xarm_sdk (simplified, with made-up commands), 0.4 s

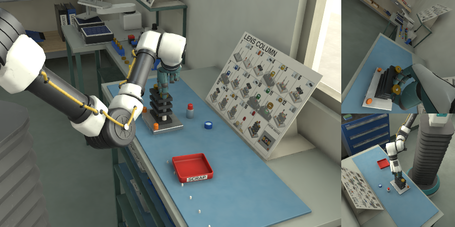R 538 -340 1008, 0 -1 -100, 91 42 -1, 18, tips 16 29 124, 24 62 125, 6 62 125, -10 41 57, -22 41 52. Base. Camera -526 -709 1593, 82 27 -51, 31 -95 1
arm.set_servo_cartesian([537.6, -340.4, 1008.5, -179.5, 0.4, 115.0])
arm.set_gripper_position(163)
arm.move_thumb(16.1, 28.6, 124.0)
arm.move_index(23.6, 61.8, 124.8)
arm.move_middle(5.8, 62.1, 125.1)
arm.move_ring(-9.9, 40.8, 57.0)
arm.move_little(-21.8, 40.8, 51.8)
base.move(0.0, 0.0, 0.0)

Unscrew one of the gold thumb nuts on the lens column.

arm.set_servo_cartesian([538.4, -341.0, 1008.9, -179.7, -0.1, 164.1])
arm.set_gripper_position(32)
arm.move_thumb(14.1, 47.5, 118.0)
arm.move_index(22.1, 53.0, 122.1)
arm.move_middle(5.6, 52.0, 120.6)
arm.move_ring(-9.8, 43.0, 55.7)
arm.move_little(-21.6, 41.1, 50.9)
base.move(0.0, -0.1, 0.0)
